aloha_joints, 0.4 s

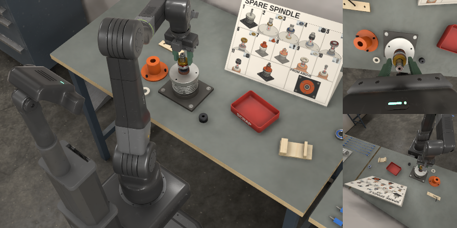R joints -26 19 89 0 72 -165, 465 127 177, -1 0 -100, 19 -98 0, 45. Torso joints 421. Base. Camera -405 -671 1349, 43 45 -78, 64 -77 -9
[-0.457, 0.338, 1.559, 0.001, 1.252, -2.877, 0.41, 0.421, 0.000, 0.000, 0.000]

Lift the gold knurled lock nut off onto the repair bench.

[-0.457, 0.337, 1.559, 0.005, 1.254, -2.378, 0.41, 0.421, 0.000, 0.000, 0.000]
